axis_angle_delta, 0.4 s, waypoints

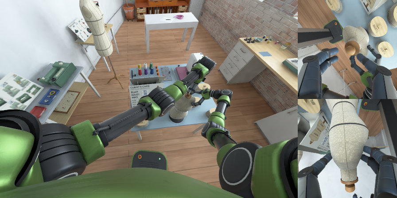R 588 -317 354, -18 80 -57, -98 -21 0, 71, tips 0 -46 145, 12 45 146, -12 40 147. L 582 -267 486, -26 15 -96, 83 -48 -30, 45, tips 0 32 146, 12 -30 146, -12 -30 147. Base. Camera 104 3 1096, 52 5 -85, 9 -100 0

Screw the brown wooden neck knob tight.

right position: 0.0 -0.1 0.1; rotation: 0.12 -0.99 -0.03 0.1; gripper: 5.6; thumb: 0.0 1.1 -0.1; index: 0.0 -1.0 0.0; middle: 0.0 -0.9 -0.1
left position: -1.5 1.5 0.9; gripper: 4.5; thumb: 0.0 0.0 0.0; index: 0.0 0.0 0.0; middle: 0.0 0.0 0.0
base: 0.0 0.0 0.0
